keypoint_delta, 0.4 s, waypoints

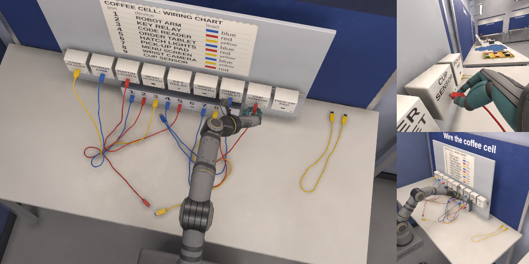R 195 1567 700, 26 58 77, 95 0 -33, 1, tips 12 29 104, 14 47 106, 5 38 53. Base. Camera 1755, 0 93 37, 100 0 0

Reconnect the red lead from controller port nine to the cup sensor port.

R500501511504499499496499502t505527487i505472484m500500499 B500500500
